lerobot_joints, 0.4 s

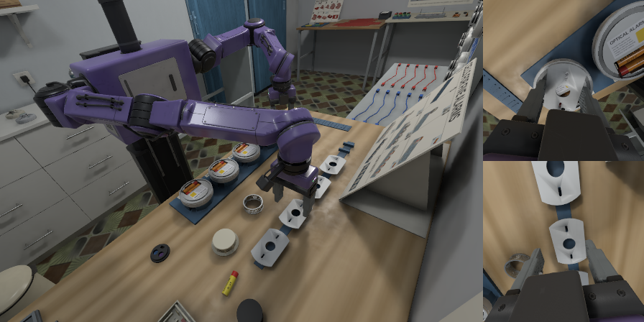R joints 90 -20 44 8 -13 -101 -34, 644 0 49, 0 0 -100, 100 3 0, 70. L joints 150 82 23 127 -60 -96 24, 388 339 60, 0 0 -100, -72 -70 0, 57. Torso joints 730. Base. Camera 829 -316 485, -58 53 -62, 74 66 -13
{"right_j1.pos": 89.7, "right_j2.pos": -20.1, "right_j3.pos": 43.9, "right_j4.pos": 8.4, "right_j5.pos": -13.1, "right_j6.pos": -101.0, "right_j7.pos": -34.3, "right_grip.pos": 75, "left_j1.pos": 150.1, "left_j2.pos": 82.1, "left_j3.pos": 22.7, "left_j4.pos": 127.4, "left_j5.pos": -60.1, "left_j6.pos": -95.9, "left_j7.pos": 24.1, "left_grip.pos": 61, "t1.pos": 730.1, "forward.pos": 0.0, "left.pos": 0.0, "turn_left.pos": 0.0}

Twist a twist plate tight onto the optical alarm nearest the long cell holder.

{"right_j1.pos": 90.7, "right_j2.pos": -19.3, "right_j3.pos": 43.8, "right_j4.pos": 10.6, "right_j5.pos": -13.3, "right_j6.pos": -100.0, "right_j7.pos": -34.1, "right_grip.pos": 75, "left_j1.pos": 150.5, "left_j2.pos": 81.8, "left_j3.pos": 22.0, "left_j4.pos": 127.3, "left_j5.pos": -60.2, "left_j6.pos": -95.4, "left_j7.pos": 30.2, "left_grip.pos": 52, "t1.pos": 730.0, "forward.pos": 0.0, "left.pos": 0.0, "turn_left.pos": 0.0}
